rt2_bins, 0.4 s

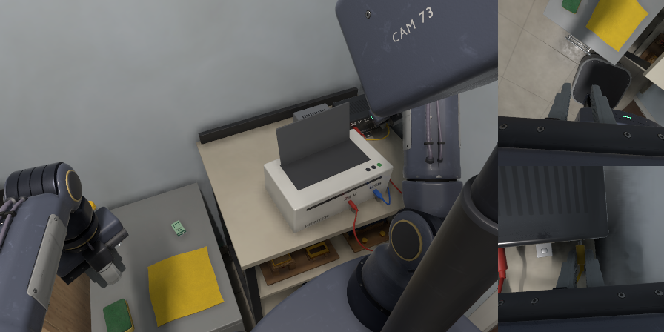R 459 -580 49, 25 -37 -90, -24 -92 31, 11. L 332 298 268, -2 1 -100, 26 -97 -1, 27. Base. Camera -61 205 825, 60 -32 -74, -54 -83 -9

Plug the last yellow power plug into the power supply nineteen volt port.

0 130 128 128 128 128 128 255 128 128 128 128 128 128 193 128 128 128
